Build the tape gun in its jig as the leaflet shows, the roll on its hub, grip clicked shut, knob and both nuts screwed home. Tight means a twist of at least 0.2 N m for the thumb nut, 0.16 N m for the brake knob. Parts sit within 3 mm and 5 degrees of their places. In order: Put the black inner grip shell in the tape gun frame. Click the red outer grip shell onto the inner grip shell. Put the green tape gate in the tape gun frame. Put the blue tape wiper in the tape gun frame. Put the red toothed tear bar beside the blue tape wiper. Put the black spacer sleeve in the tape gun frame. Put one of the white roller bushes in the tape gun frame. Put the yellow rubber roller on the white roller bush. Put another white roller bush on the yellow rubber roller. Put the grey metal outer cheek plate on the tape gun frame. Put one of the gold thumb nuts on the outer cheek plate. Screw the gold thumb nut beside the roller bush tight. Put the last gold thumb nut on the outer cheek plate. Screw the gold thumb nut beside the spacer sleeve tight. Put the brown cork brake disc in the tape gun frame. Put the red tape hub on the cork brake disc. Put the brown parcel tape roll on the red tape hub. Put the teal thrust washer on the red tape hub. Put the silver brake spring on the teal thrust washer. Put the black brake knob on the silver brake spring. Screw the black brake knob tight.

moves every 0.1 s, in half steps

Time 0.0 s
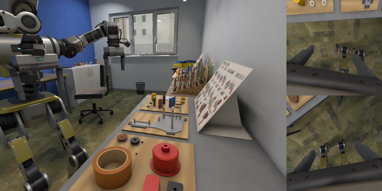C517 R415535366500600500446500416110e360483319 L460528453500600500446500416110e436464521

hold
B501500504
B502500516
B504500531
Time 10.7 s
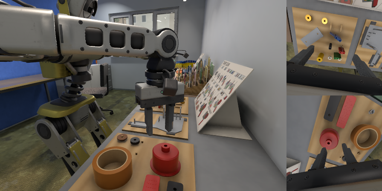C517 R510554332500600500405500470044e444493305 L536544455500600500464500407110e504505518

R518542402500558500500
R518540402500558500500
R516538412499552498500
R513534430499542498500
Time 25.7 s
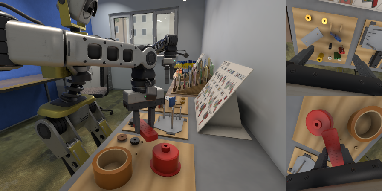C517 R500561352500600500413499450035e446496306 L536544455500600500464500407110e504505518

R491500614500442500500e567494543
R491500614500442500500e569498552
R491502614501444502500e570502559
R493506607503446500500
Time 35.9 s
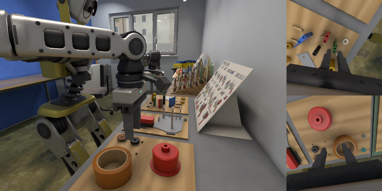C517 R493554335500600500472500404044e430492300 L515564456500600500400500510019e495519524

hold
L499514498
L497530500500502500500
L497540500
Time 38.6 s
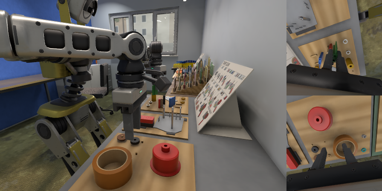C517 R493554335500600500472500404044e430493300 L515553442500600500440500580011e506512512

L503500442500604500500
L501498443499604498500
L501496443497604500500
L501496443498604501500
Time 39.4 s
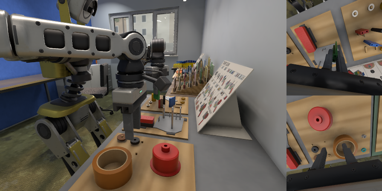C517 R493554335500600500472500404044e430493300 L516551417500600500581500558011e515509488

L504500444500602500500
L504512446497596500500
L503524452497584500500
L502536469500560500500
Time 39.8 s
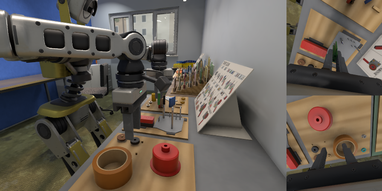C517 R493554335500600500472500404044e430493300 L516554405500600500600500490011e516509477

L501544483500538500500
L501544492499518498500
L500540494499506498500
L502528499500502500500
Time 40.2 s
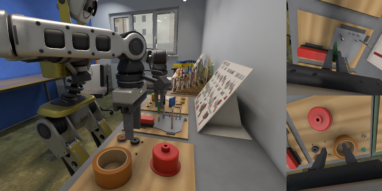C517 R493554335500600500472500404044e430493300 L517563403500600500596500473011e515512475

L500518500
hold
hold
hold
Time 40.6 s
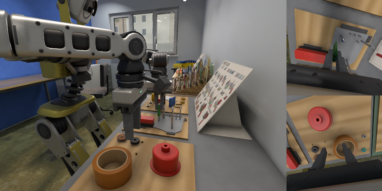C517 R493554335500600500472500404044e430493300 L517566403500600500596500472011e514513475

L499504498
L499508498
L499510498
L499510498
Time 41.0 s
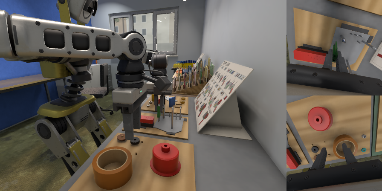C517 R493554335500600500472500404044e430493300 L516567402500600500596500472011e514514474

L499510498
L499510498
L500506500
L500502500
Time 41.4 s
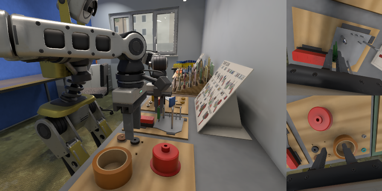C517 R493554335500600500472500404044e430493300 L516569402500600500596500472011e514515474

hold
hold
L500510500
L500520500
L500522500
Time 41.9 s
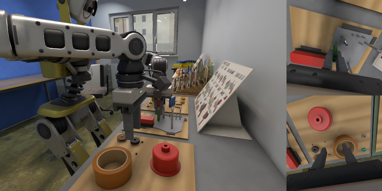C517 R493554335500600500472500404044e430493300 L516572402500600500596500472011e514516474

L500518500
hold
hold
hold
L500502500500500500514
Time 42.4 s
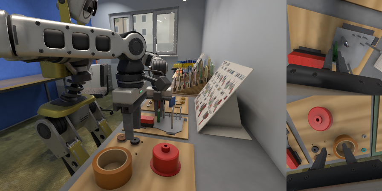C517 R493554335500600500472500404044e430493300 L516573402500600500596500472011e513517474

L500502500500500500508
hold
hold
hold
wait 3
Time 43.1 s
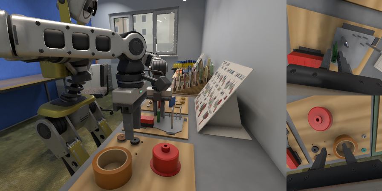C517 R493554335500600500472500404044e430493300 L516574402500600500596500472019e513517474

L500486500
L500472500
L501452502
L504438507500502500506
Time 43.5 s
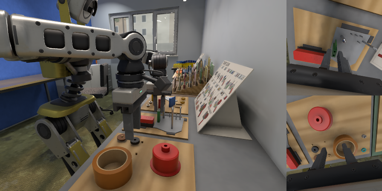C517 R493554334500600500472500404044e430493300 L516566402500600500596500472019e514514474

L514444528500508500500
L525460550500514500500
L535482573498520501500
L542500591500524500500
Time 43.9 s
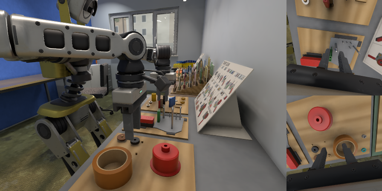C517 R493554334500600500472500404044e430493300 L523559415500600499592500461025e515509485

L544512599501526502500
L544514599501528502500
L546514598500528500500
L546512595500526500500
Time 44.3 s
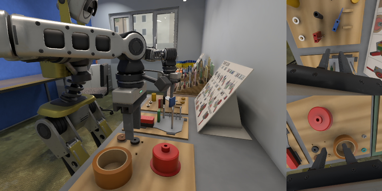C517 R493554335500600500472500404044e430493300 L533562437500600499582500442025e511508504

L542512588502524499500
L537512576502522499500
L527508556500516500500
L516504534500508500500
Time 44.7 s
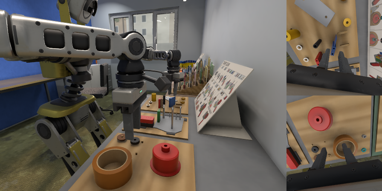C517 R493554335500600500472500404044e430493300 L540564451500600499573500432025e506508514

L507502515500504500500
hold
hold
hold
L502514499
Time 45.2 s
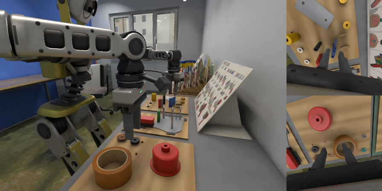C517 R493554334500600500472500404044e430493300 L541564453500600499572500431025e505507516

L502528499502498499500
L502538499
L500540500
L500534500
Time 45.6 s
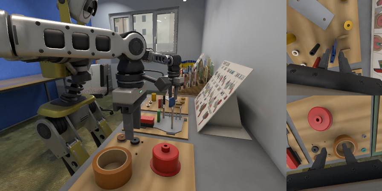C517 R493554335500600500472500404044e430493300 L541570452500600500573500431025e505510515

L498522501
L500510500
hold
hold
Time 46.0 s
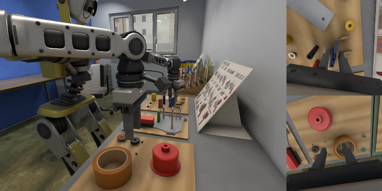C517 R493554335500600500472500404044e430493300 L541574452500600500573500431025e505512514

L498500501500500500475
hold
L500500500
hold
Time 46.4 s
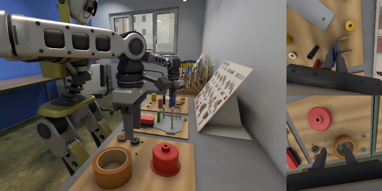C517 R493554335500600500472500404044e430493300 L541574452500600500573500431011e505512515

hold
hold
L500486500
L502472496
L500458479500494500500
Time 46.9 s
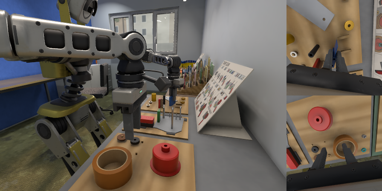C517 R493554335500600500472500404044e430493300 L541571452500600500573500431011e505510515

L497450457500486500500
L496452432500476500500
L495458412501470502500
L496460398500468500500
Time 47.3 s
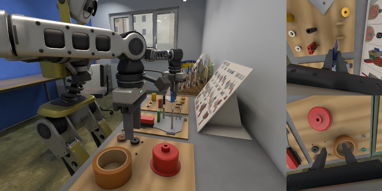C517 R493554335500600500472500404044e430493300 L540561438500600500583500444011e511508504

L496462395499466498500
L497470402500468500500
L497478415500472500500
L499492435499478498500
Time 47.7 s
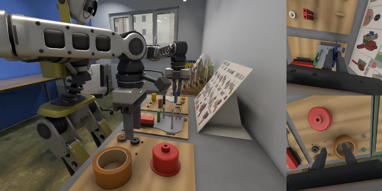C517 R493554334500600500472500404044e430493300 L539554417500600501594501466011e516506484

L499508456499486498500
L499528477
L498542491500498500500
L497546500
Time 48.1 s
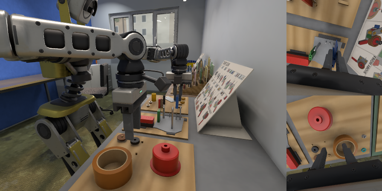C517 R493554334500600500472500404044e430493300 L539558411500600500596500472011e516509479

L500540500
L501528502
L500516500
L498508501
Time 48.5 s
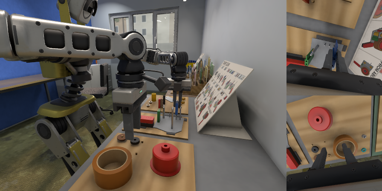C517 R493554335500600500472500404044e430493300 L539566411500600500596500472011e515511479

hold
hold
hold
L501502502
L501506504
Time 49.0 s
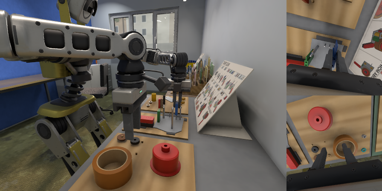C517 R493554334500600500472500404044e430493300 L539567411500600500596500472011e515512479

L500508503
L500508500
L500510500
L500510500
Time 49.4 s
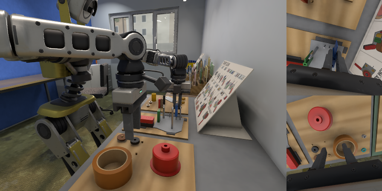C517 R493554334500600500472500404044e430493300 L538568411500600500596500472011e515513479

hold
hold
hold
L500510500
L500518500
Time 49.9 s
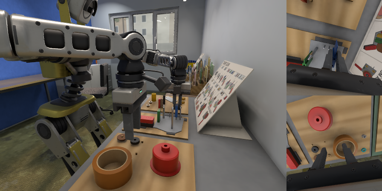C517 R493554335500600500472500404044e430493300 L539570411500600500596500472011e515513479

L500520500
L502516499
hold
L500502500
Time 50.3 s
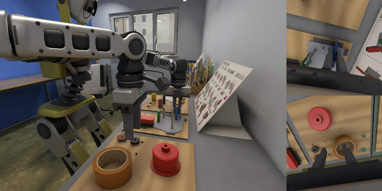C517 R493554335500600500472500404044e430493300 L539573411500600500596500472011e514515479

hold
hold
L500502500500500500515
L500502500500500500508
hold
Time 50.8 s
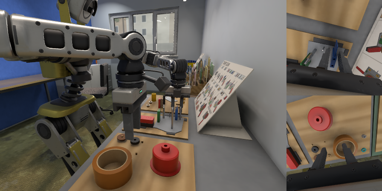C517 R493554335500600500472500404044e430493300 L539573411500600500596500472026e514515479

hold
hold
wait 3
L500486500
L500472500
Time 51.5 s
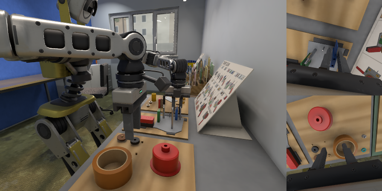C517 R493554335500600500472500404044e430493300 L539572411500600500596500472019e514514479

L500452500
L497440503498500501506
L492448518
L483466539
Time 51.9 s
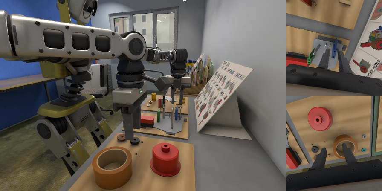C517 R493554334500600500472500404044e430493300 L538561413500600500596500472025e515510481

L471486565
L461504587
L459514599501502502500
L458514601
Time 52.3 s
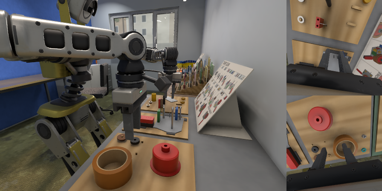C517 R493554335500600500472500404044e430493300 L531561430500600500596500472025e512510500

L458514595
L464512584
L474510562500502500500
L485506537
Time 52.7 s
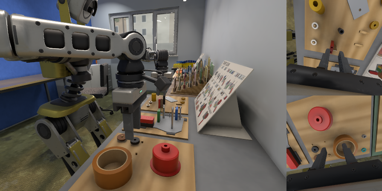C517 R493554335500600500472500404044e430493300 L523563448500600499596499471025e503509518

L493504517
L498500504
L500500500
L500500500
L500502500
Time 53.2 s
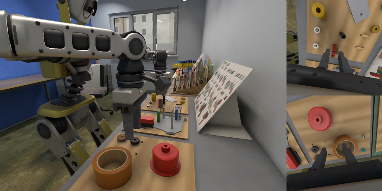C517 R493554334500600500472500404044e430493300 L522563450500600500596500470025e502509520

L498516501
L498530501
L498540501e499508498
L500542500
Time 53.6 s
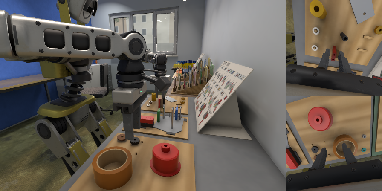C517 R493554335500600500472500404044e430493300 L522569451500600500596500471025e502511520

L503532500
L502522499
hold
hold
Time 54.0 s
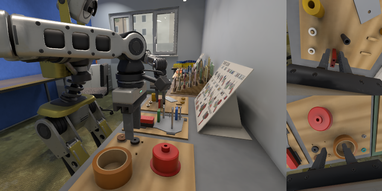C517 R493554335500600500472500404044e430493300 L522574451500600500596500470025e502513519

L500500500500500500475
hold
hold
hold
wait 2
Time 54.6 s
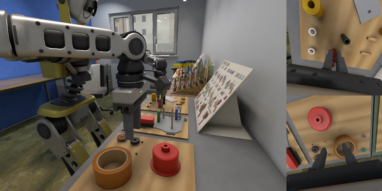C517 R493554335500600500472500404044e430493300 L522574451500600500596500470010e502513519

L498486501
L499470498500496500500
L504454480500476500500
L510446460500452500500
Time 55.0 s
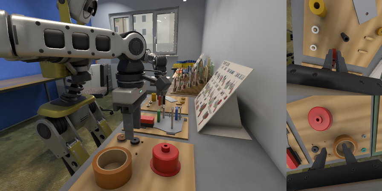C517 R493554335500600500472500404044e430493300 L523568449500600500598500478010e503511518

L514448440501426502500
L517456422500406500500
L519462415500396500500
L519464415500394500500
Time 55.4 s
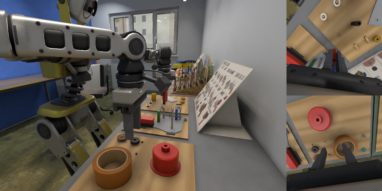C517 R493554334500600500472500404044e430493300 L526558433500600500590500543010e511510503

L514466416500396500500
L513472420499402498500
L512490434499422498500
L510510454500444500500
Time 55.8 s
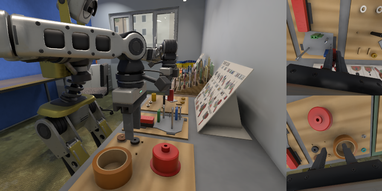C517 R493554334500600500472500404044e430493300 L529553416500600500541500591010e515510486

L504532478500468500500
L502544493
L500546500
L498542501
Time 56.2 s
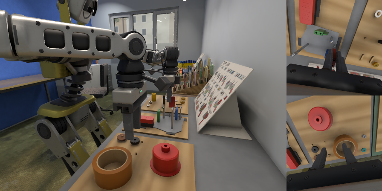C517 R493554335500600500472500404044e430493300 L529561413500600500528500596010e514514483

L498532501
L503518500
hold
hold
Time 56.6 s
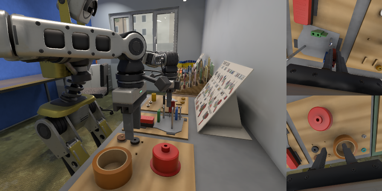C517 R493554335500600500472500404044e430493300 L529566413500600500528500596010e514516484

hold
L500504500
L500508500500500497500
L500512500
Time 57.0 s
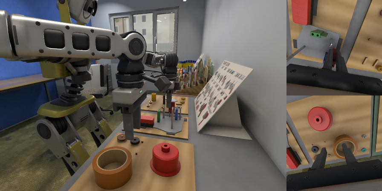C517 R493554335500600500472500404044e430493300 L529567413501600500528500596010e514516484

L500510500
L500510500
L500508500
L500506500
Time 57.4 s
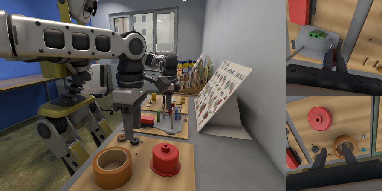C517 R493554335500600500472500404044e430493300 L529569413501600500528500596010e513517484

hold
hold
hold
L500510500
L501520502
